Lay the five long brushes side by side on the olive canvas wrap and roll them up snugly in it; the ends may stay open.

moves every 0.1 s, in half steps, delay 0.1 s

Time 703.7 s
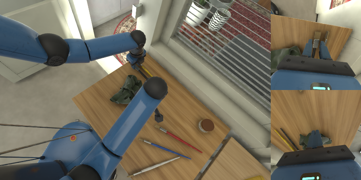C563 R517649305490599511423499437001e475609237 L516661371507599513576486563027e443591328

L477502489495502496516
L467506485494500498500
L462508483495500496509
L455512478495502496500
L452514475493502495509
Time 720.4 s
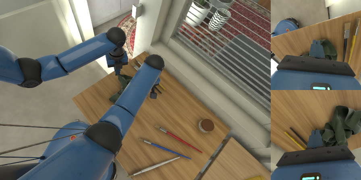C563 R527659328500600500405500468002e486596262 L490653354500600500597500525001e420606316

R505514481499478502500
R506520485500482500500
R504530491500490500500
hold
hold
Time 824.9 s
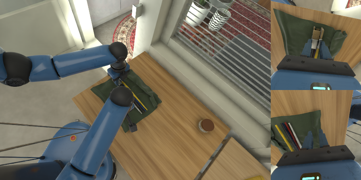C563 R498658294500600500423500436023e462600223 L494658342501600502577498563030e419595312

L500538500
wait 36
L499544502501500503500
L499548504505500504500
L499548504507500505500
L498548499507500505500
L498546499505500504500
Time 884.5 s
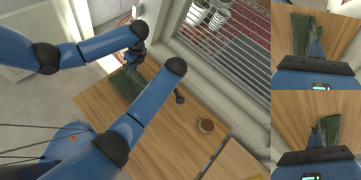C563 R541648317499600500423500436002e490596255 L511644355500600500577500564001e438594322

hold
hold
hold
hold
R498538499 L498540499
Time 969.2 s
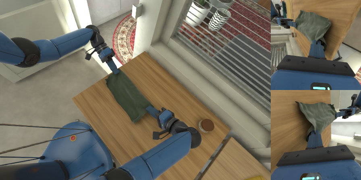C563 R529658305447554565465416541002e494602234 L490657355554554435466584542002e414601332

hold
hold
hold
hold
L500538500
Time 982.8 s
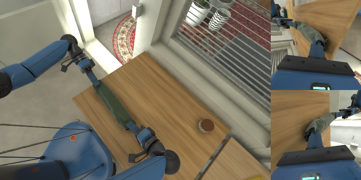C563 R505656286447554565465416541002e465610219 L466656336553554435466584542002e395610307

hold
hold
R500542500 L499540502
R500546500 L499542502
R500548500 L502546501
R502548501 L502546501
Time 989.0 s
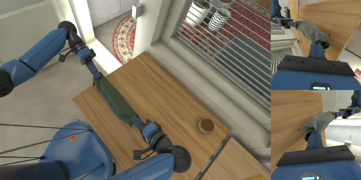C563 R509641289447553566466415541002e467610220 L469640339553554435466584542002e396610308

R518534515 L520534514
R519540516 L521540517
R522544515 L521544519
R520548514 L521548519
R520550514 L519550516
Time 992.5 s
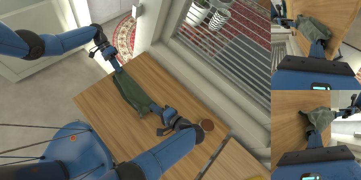C563 R533658308446553566466415541002e501598238 L493658359553554435466584542002e419598337

R502546501 L502544501
R502544501 L503544499
R501542503 L502544501
R501542503 L502542501
L501540503
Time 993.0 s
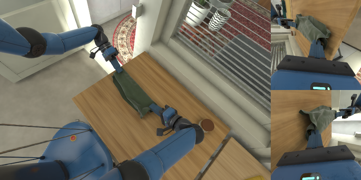C563 R534660309446553566466415541002e502597239 L494659359553554435466584542002e420597339

hold
L500540500
hold
hold
hold
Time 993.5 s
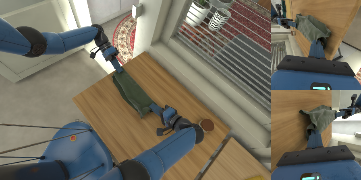C563 R534660309447553566466415541002e503596239 L494659359553554435466584542002e420596339

R500540500
hold
hold
hold
hold
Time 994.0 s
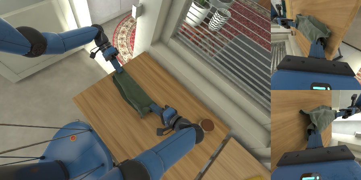C563 R534660309446553566466415541002e503596239 L494659359553554435466584542002e420596339

hold
R500538500
R500536500 L500538500
R500536500 L501536503
R499536502 L501536503
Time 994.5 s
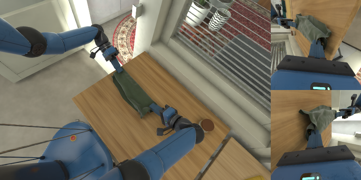C563 R534660309447553566466415541002e503596239 L494659359553554435466584542002e420596339

R501536503 L502534501
R502534501 L500532500
R502532501 L502532501
R502532501 L503532503
R503530503 L503530503
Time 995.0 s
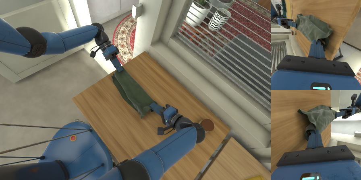C563 R534658309447553566466415541002e502597239 L495657360553554435466584542002e420597339

R505530504 L503530503
R507530505 L505532504
R506532507 L508532507
R508534507 L510532508
R512536509 L510534508
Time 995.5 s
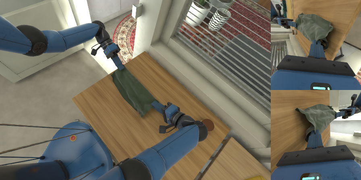C563 R536656311446553565466415541002e503596240 L496655361553554435466584542002e421596340

R513538510 L512538509
R510540508 L512542509
R510542508 L509542510
R510544506 L508544507
R509544506 L508546507
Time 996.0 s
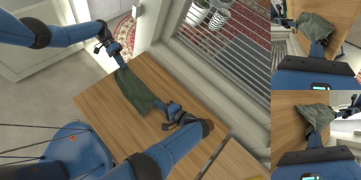C563 R539656313446553566466415541002e508592243 L499655363553554435466584542002e425592344

R505546504 L507546505
R505546504 L507546505
R506546502 L505546504
R506546502e534460518 L502544501
R504546501e541452522 L502544501
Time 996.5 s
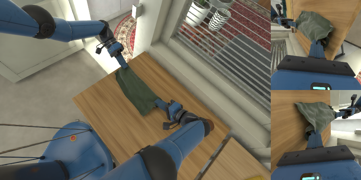C563 R540658314446553566466415541002e515586246 L501657365553554435466584542002e429585350

R503542499498500499500 L502544501e521464528
R499542497 Le527452534
L500540500
L498542499
hold
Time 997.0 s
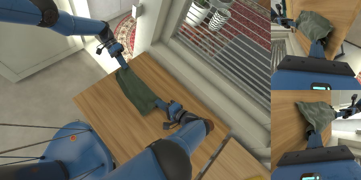C563 R541659314447554565466416541002e520579249 L501658365553554435466584542002e434578355

hold
hold
R496542499e484522492 L498542499
R493544495e467542481 L495546496e491516490
R490544492 L493546495e485526483
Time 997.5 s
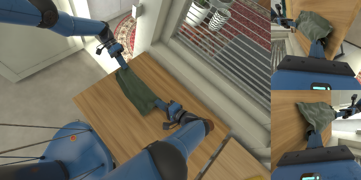C563 R540659314446554565466416541002e518581248 L501659365553554435466584542002e433578355

R491544494500500500515 L491546494500500500506
R493540497500500500507 L496540494
R496534500500500500510 L500536494500500500509
R496534500 L502534494
hold
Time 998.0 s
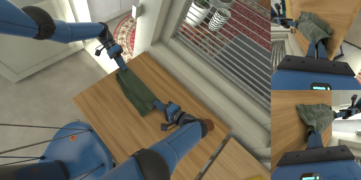C563 R538659313447554565466416542008e512588245 L500659363553554435466584542011e429586349

R504538495 L497536503
R508540490 L491538507
R514538482 L482542512
R517538474 L477542515
R518536471 L476538516
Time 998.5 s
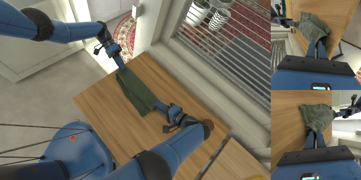C563 R541659310447554565466416542012e512588244 L498659365553554435466584542011e427587349

R514536471503498499506 L476536516501502498507
R511536478506492490500 L482536512507508492500
R504536489512486481513 L490538509517514485513
R502536494516482476500 L494538504521518480500
R504538495516480476506 L497538503523520481519
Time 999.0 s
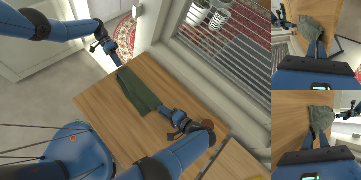C563 R543658305447555565455417533025e513589240 L493658368553555436476583551019e424588350

R505538493514480475500 L496538505523520481500
R505536493514482475506 L496538505521520480507
R502538494516480476500 L494536504520520482500
R502538494516480476507 L494536504520520482506
R503538493513480477500 L496538505520520482500
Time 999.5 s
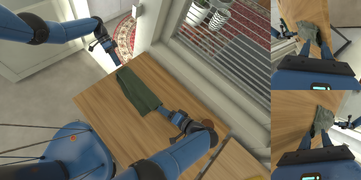C563 R545658303448558563432427511043e511591239 L492657370551559437502572569043e423590348

R503538493513480477506 L496538505521520480506
R504536495516480476500 L497538503521520480500
R504538495513480477506 L495538502520520482506
R503540497513480477500 L497540503518520481500
R501542498515478478506 L499542504518520481506
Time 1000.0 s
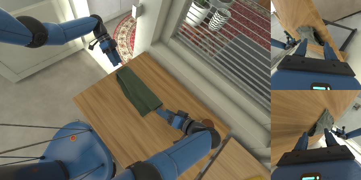C563 R546658301450561561418445488056e509593238 L491657371550562439528555579055e421592346

R500546500515478478500 L499544504520522482500
R502544501515478478506 L499544502520522482506
R501544498513478477500 L499544502518522481500
R501544498513480477506 L499544502518522481506
R501544498515480478500 L499544502520520482500
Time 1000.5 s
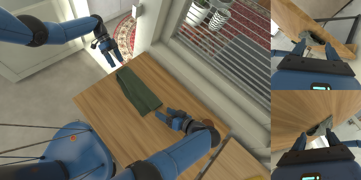C563 R546659301450564559413466463074e509592238 L490658371549563440553534578073e422591346

R503542499515478478506 L499544502520520482506
R503544497513478479500 L499544502517522483500
R503544499513478479506 L499544504517522483506
R503544499515478478500 L499544504520522482500
R503544499514480480500 L499544502517522483500
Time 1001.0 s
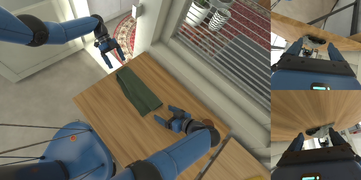C563 R547660301451566557419490442086e509592239 L490659372547566442572509569085e422591347

R501542498507488488500 L500542500510514491500
L500540500503504497500
L498540499
R498540499500500500500
R497538501498500499488 L500538500502500501488
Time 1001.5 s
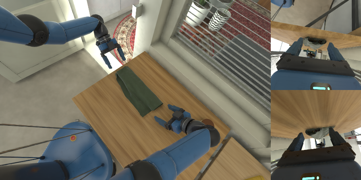C563 R548661301452567557423500436086e509593239 L490660372547567442578500563085e422591347

R490530505492500493500 L502530490510500508500
R481522505484500487476 L504522480518500515476
R474518505479500483500 L501518475521500517500
R473518504479500481480 L503516475521500517470
R474518507479500483500 L505518476519500516500
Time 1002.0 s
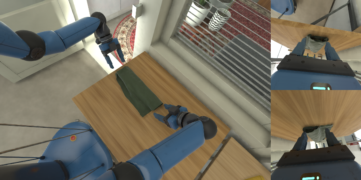C563 R544657302460578548423500436055e499599238 L491656368539579452578500563058e419598337

R477522510479500483488 L506520474519500516487
R471532512479500483500 L508532469521500517500
R463544513481500484489 L509546461521500517489
R459546516481500484500 L508550458521500517500
R457546515479500483489 L508548458521500517489
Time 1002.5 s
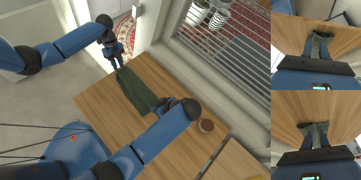C563 R535655305474592531423499437027e488603238 L493654359525592469578500563027e418603325

R459548516479498483500 L507548460519500516500
R459550518479498483491 L507550460519500516491
R459548518479500483500 L508550458521500519500
R459548516481500484500 L509552461521500517500
R470558512484500487500 L508558469516500513500
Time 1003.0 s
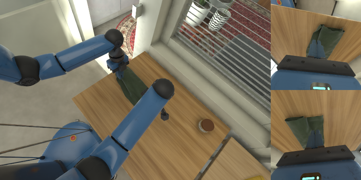C563 R524657310490599511423499436005e480605241 L495657347509599489577500563004e419604317

R480568507487500490495 L507566477511500511495
R484574507490500492500 L507570481510500508500
R484574507492500493500 L507570483510500508500
R491566505495500496500 L502566490
R497558503 L499558497502500501500
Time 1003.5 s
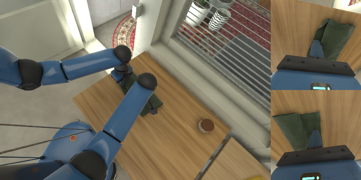C563 R518665312499600500423499436000e477604245 L497664342500600499577500563000e423604313

L498550499
R498542499
hold
hold
R501540498
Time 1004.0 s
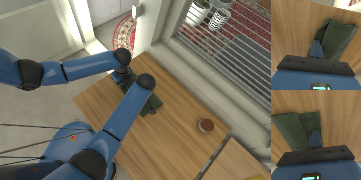C563 R518666312499600500423499436000e477604245 L497666341500600500577500563000e423604313

R501542498 L500540500
R502546501499500497500 L500542500
R503548503 L501544498
R501546503 L501546498
R500544500 L500544500
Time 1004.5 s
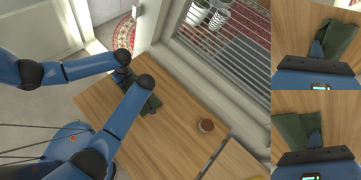C563 R519668312500600499423499436000e477604246 L497667341500600500577500563000e423604313

hold
R501540498
hold
hold
hold
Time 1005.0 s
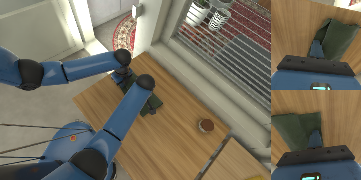C563 R519668312500600499423499436000e477604246 L497667341500600500577500563000e423604313

hold
R500542500 L500542500
hold
L500542500
R498542499 L498542499
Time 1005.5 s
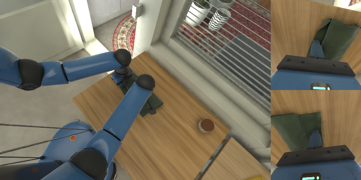C563 R519668312500600499423499436000e477604246 L497667341500600500577500563000e423604313

R497542497 L497542497
R493542495 L494544493
R490542492 L488542491
R488542491 L485542490
R487542489 L484542487
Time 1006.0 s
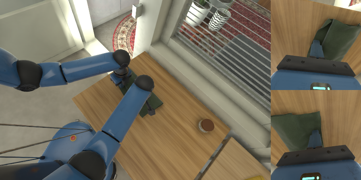C563 R518668311500600500423500436000e476604245 L496667340500600500577500563000e422604312

R485542488 L484542487
R485542488 L482542486
R485542488 L482542485
R484542487 L481542484
R482542486 L479542483
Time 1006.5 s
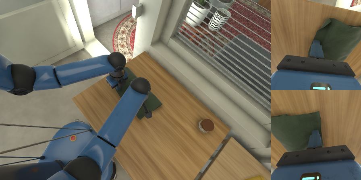C563 R514668308500600500423500436000e473606241 L491667337500600500577500563000e417606310

R482542485 L479542483
R482542485 L479542483
R482542485 L479542483
R482542486 L481542484
R484542487 L481542484
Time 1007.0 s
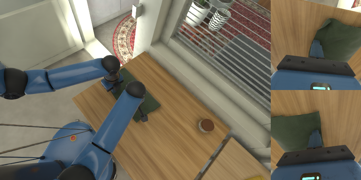C563 R510668305500600500423500436000e470608237 L486667332500600500577500563000e411608307

R485542488 L481542484
R485542488 L484542487
R487542489 L485542488
R490542492 L487542489
R491542494 L490542492
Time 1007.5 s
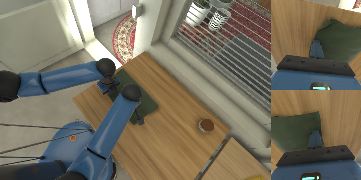C563 R506668302500600500423500436000e468609233 L482667329500600500577500563000e406609305

R495542496
hold
hold
hold
hold
R500530500502500501500 L500530500
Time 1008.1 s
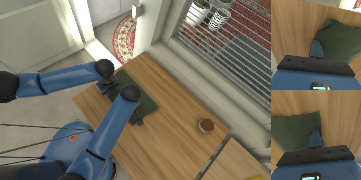C563 R505668301500600500423500436000e467609232 L481667328500600500577500563000e404609304

R501518503 L503518503502500501500
R514510514503500497500 L516508513506500496500
R528508526507500492500 L527506524507500492500
R531520525508500490500 L530518527506500491500
R529534524506500491500 L529534524506500491500
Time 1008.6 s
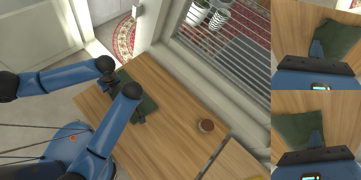C563 R508663304502600503423504436000e468609233 L484661331503600503577496563000e406609305

R525540523505500493500 L526542521507500492500
R524542520507500494500 L526544521507500492500
R521552517505500493500 L522552520
R518560515504500495500 L518560515503500497500
R512564509 L510564508
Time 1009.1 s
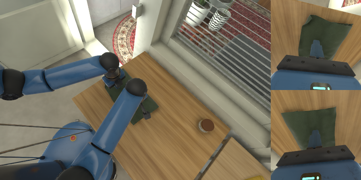C563 R515663310509599508423512437000e470608236 L491662337509599508577488563000e410608307

R506562502 L504562501501500498500
R500556500 L501554498
R498548499 L498548499
R498544499
L500540500
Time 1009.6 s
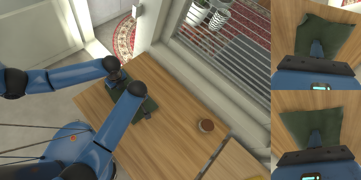C563 R517668311510599509424513437000e471607238 L492667338511599509577486563000e411608307

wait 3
R498540499
hold
R502542501 L504540501
R503540503 L505540504
R505540504 L505540504
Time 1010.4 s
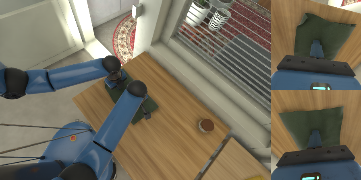C563 R517668311510599509424513437000e471607238 L493667338511599509577486563000e411608307

R507540505 L507542505
R508540507 L508542507
R510540508 L510542508
R510540508 L510540508
R510540508 L510540508
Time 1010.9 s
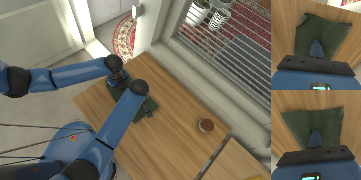C563 R519668313510599509424513437000e472607240 L495667340511599509577486563000e413607308

R510540508 L512540509
R510540508 L510540508
R509540506 L508540507
R507540505 L508540507
R507540505 L509540506
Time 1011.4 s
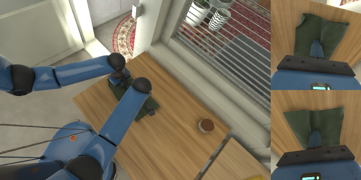C563 R521668315510599509424513437000e474606242 L497667342511599509577486563000e416606309

R507540505 L507538505
R505540504 L505540504
R503540503
L502540501
hold
